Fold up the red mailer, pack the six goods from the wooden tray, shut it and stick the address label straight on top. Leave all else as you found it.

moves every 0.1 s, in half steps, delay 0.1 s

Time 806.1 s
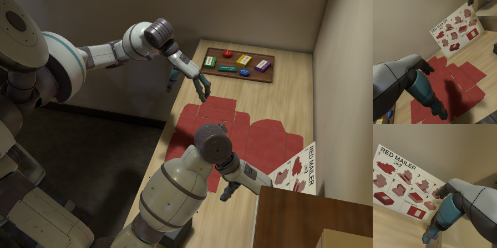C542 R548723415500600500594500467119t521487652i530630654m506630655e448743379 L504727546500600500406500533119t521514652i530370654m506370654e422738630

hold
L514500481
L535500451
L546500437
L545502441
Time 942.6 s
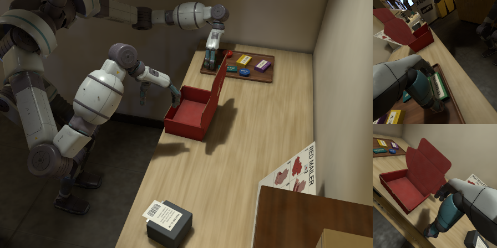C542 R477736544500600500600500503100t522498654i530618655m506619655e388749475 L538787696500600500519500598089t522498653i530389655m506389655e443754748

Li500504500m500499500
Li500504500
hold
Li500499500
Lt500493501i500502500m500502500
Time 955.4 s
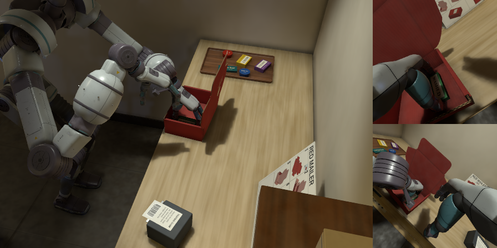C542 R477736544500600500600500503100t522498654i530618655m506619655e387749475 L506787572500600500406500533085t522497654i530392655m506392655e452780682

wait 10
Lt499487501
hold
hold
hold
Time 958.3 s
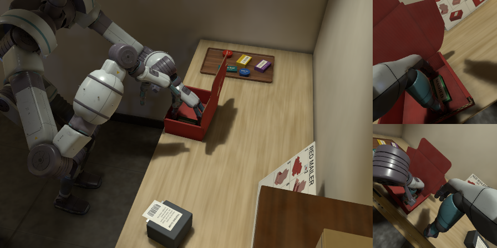C542 R477736545500600500600500503100t522498654i530618655m506619655e387749475 L506780572500600499406500533101t521503654i530382655m506382655e454778681

L507402522e540456490
L524430563e525468535
L537464601502502501500
L544486623
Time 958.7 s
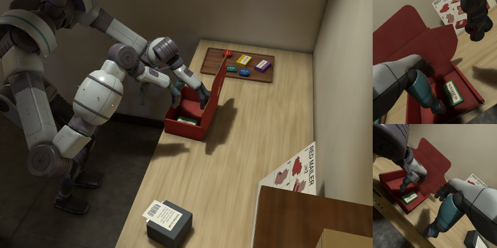C542 R477736544501600500600499503100t522498654i530618655m506619655e387749475 L510762583500600500406500534100t522502654i530382655m506382655e461770686

L546496627500502500500
L547500626500502500500
L547500626502502501500e478484608
L546500627502502501500e475480608
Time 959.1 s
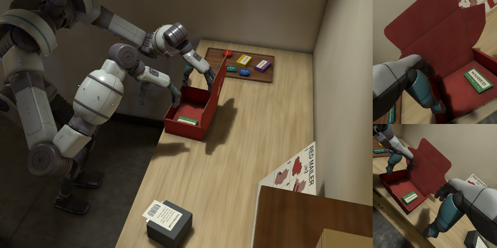C542 R477736544501600500600499503100t522498654i530618655m506619655e387749475 L520761610500600500406500535100t522502654i530382655m506382655e457769709

L548500628500502500500e472480603
L549500627500504500500
L553500622
L561502616500502500500
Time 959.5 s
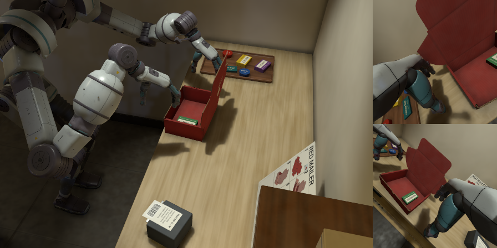C542 R477736545501600500600499503100t522498654i530618655m506619655e388749475 L531761637500600500407500537100t522502654i530382655m506382655e450764729

L570508611500504500500
L580508606500506500500
L585510603500504500500
L590510601500504500500
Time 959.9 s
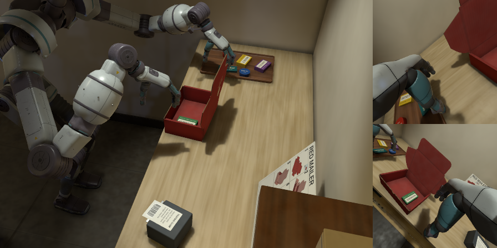C542 R477736545501600500600499503100t522498654i530618655m506619655e388749475 L547763660499600500409499541100t522502654i530382655m506382655e447759739

L588510600501504498500
L588510600501504498500
L588510600500506497500
L589508598500506497500
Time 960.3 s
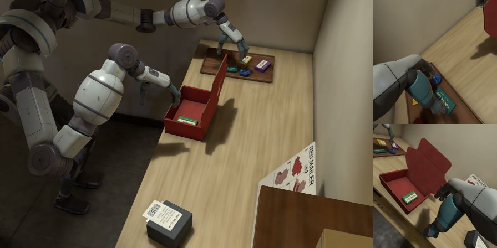C542 R477736544501600500600499503100t522498654i530618655m506619655e388749475 L566765682499600500411499545100t522502654i530382655m506382655e450753742

L586508593501504498500
L577508585501504498500
L560506565
L531504535
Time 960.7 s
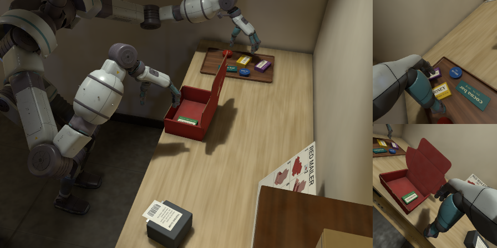C542 R477736545500600500600500503100t522498654i530618655m506619655e388749475 L582767700499600499412499547100t522502654i530382655m506382655e456746739

hold
hold
hold
hold
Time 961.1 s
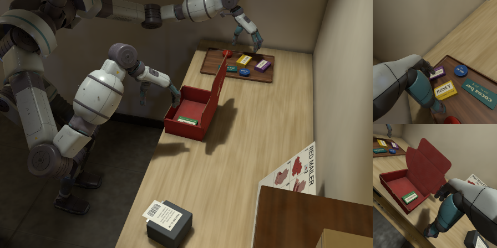C542 R477736544500600500600499503100t522498654i530618655m506619655e388749475 L583767701500600500412500547100t522502654i530382655m506382655e457746739

hold
L501502498
hold
hold
hold
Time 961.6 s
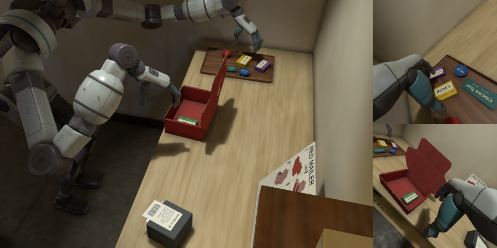C542 R477736544500600500600500503100t522498654i530618655m506619655e388749475 L583767701500600500412500547100t522502654i530382655m506382655e457746739

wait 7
L504532493500506500500t500499500i500502500m500503500
L506562487500510500500t500496500i500506500m500506500
L508574488500508500500t500492500i500509500m500510500
L507562492t500491500i500509500m500505500
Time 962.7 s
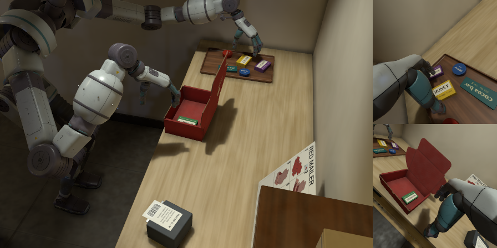C542 R477736544500600500600500503100t522498654i530618655m506619655e388749475 L584775699500600500414500551094t522500654i530386655m506386655e456749736

L503558497500502500500t500492499i500504500m500505500
L498552499t500498500i500503500m500503500
L499530502t500498500
L500510500t500499500i500503500
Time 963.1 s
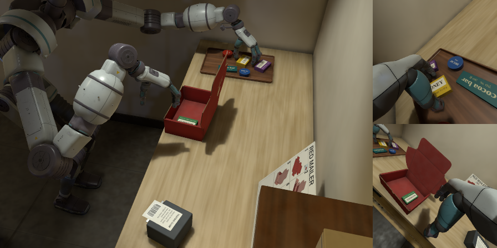C542 R477736544500600500600500503100t522498654i530618655m506619655e388749475 L584787699500600500415499552079t522492654i530392655m506392655e455753735

Lt499500500i500501500
Lt499500500m500501500
Lt499500500m500500499
Lt500499500m500500499
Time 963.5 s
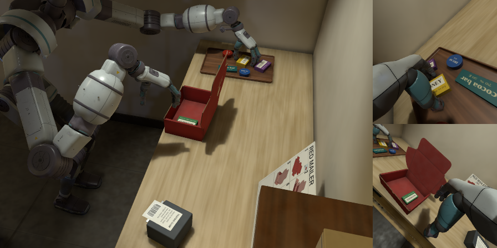C542 R477736544500600500600500503100t522498654i530618655m506619655e388749475 L584787699500600500415500552077t521491654i530394655m506393654e455753735

Lm500499500
Li500502500m500503501
Lt500497500i500504500m500505501
Li500504500m500505500
Lt500496500i500505500m500505500
Lt500497500i500505500m500505500
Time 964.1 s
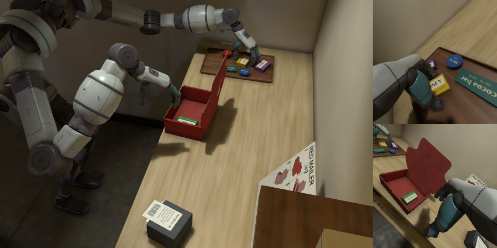C542 R477736544500600500600500503100t522498654i530618655m506619655e388749475 L584787699500600500415500552071t521489654i530397655m506398655e455753735

Lt500497500i500505500m500505500
Lt500497500i500505500m500505500
Lt500496500i500505500m500505500
Lt500496500i500505500m500505500
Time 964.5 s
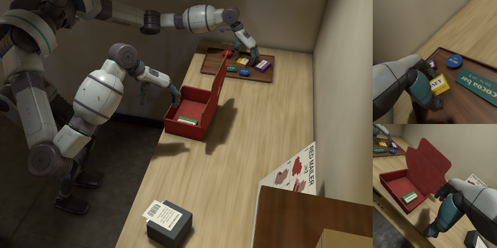C542 R477736544500600500600500503100t522498654i530618655m506619655e388749475 L584787699500600500415500552060t521485654i529404655m506405655e455753735

Lt500496500i500505500m500505500
Lt500495500i500506500m500505500
Lt500495500i500506500m500505500
Lt500498500i500501500m500501500
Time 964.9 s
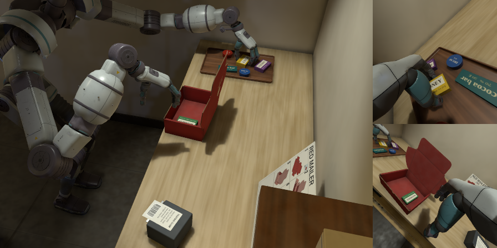C542 R477736544500600500600500503100t522498654i530618655m506619655e388749475 L584787699500600500415500552052t521482654i529410655m506410655e455753735

Lt500493499i500503499m500502499
Lt501487498i500506498m500503498
Lt501484498i500509498m500504498
Lt501486498m500505499
Lt501485498i500511498m500506499
hold
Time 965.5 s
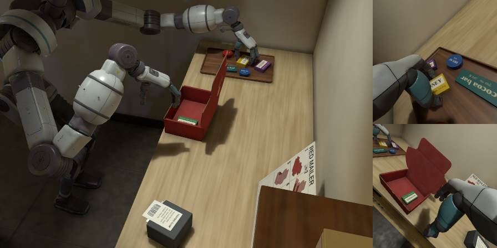C542 R477736544500600500600500503100t522498654i530618655m506619655e388749475 L584787699500600500415500552050t522480653i530410654m506410654e455753735

hold
L499498502
hold
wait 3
L501470498
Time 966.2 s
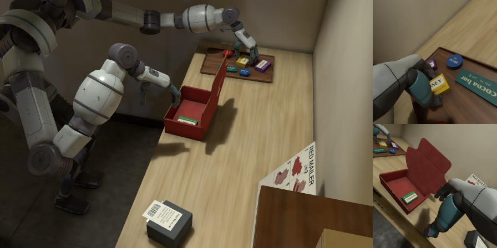C542 R477736544500600500600500503100t522498654i530618655m506619655e388749475 L584787699500600500415500552050t522480653i530410654m506410654e455753735

L503440500
L502422501
L499432502
L499458502
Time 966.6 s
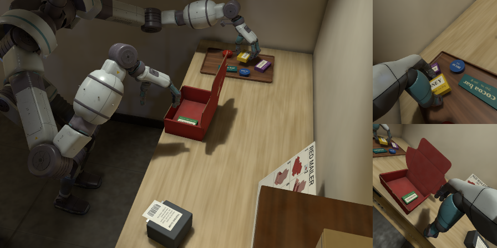C542 R477736544500600500600500503100t522498654i530618655m506619655e388749475 L584775699500600500415500552050t522480653i530410654m506410654e457748736

L500484500
hold
hold
hold
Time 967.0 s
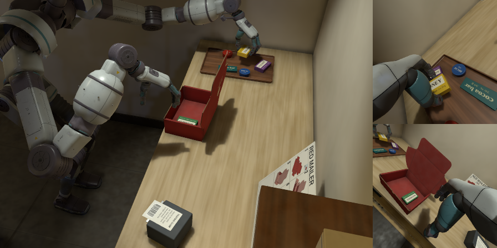C542 R477736545500600500600500503100t522498654i530618655m506619655e388749475 L584772699500600500415500552050t522480653i530410654m506410654e458747736

hold
hold
L491468492e499488510
L477438478500498500500e497484516
L448442447500496500500e483502520
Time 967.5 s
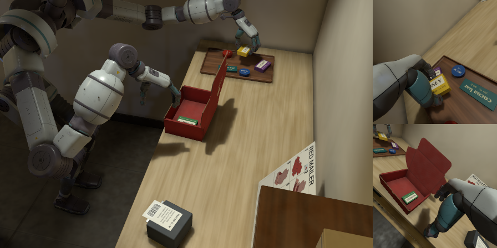C542 R477736545500600500600500503100t522498654i530618655m506619655e388749475 L582765697500600500414500552050t522480653i530410654m506410654e458745738

L423472418500494500500
L409492403500492500500t500485498
L406498400499492502500
L406504400499494502500
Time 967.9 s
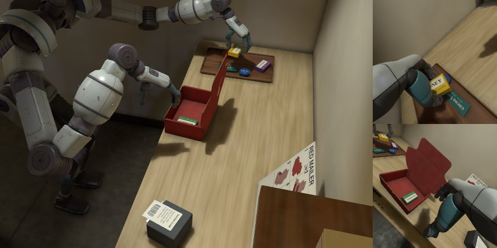C542 R477736544500600500600500503100t522498654i530618655m506619655e387749475 L564761678501600501412500547049t521480653i530410654m506410654e451752741

L409502400499494502500
L409500400499494502500
L406498400500492503500
L409500400500492503500
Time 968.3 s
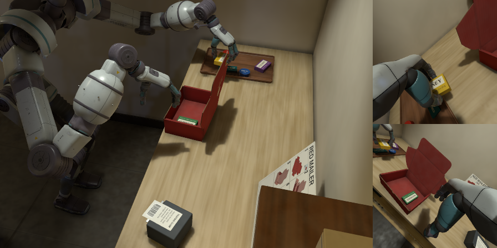C542 R477736545500600500600500503100t522498654i530618655m506619655e388749475 L548761660501600500410501543049t521480653i530410654m506410654e448757740

L415500397499494502500
L426500393500494503500
L438500391500494503500
L451500386
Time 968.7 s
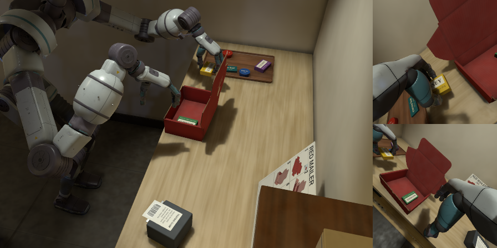C542 R477736545500600500600500503100t522498654i530618655m506619655e388749475 L529761635500600500407500537049t521480653i530410654m506410654e450765728

L456500383500496500500
L460500381500496500500
L462500382500496500500e530510407
L464500392502496501500e528506413
